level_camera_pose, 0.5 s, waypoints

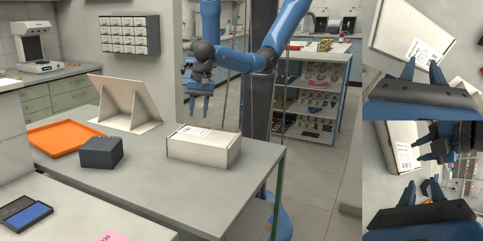R 17 303 1190, -24 56 -79, -17 -83 -54, 38. L 55 373 1072, -9 100 -3, -99 -9 11, 38. Base. Camera 526, -1 35 94, 100 2 0
R504576547476556421483417446038 L514593518491600497401491511038 B500500500

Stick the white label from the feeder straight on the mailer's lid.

R504576548476556421483417447038 L505608518501600500401501516038
